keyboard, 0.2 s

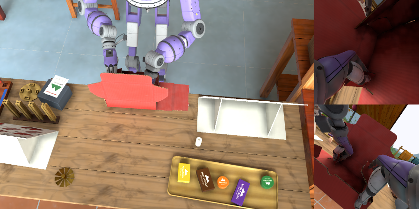R -226 1272 864, 5 88 -47, 8 -47 -88, 75, tips 15 -15 122, 15 105 124, 6 44 74, -10 40 66. L -73 1331 763, 20 95 -22, 71 1 71, 0, tips 15 -37 124, 17 -49 125, 7 -46 59, -10 -43 56. Base. Camera 2142, -1 88 48, 100 2 0

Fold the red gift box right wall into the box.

R> d4 f7 s4 i6 q3 j1 x14 thumb 0 1 1
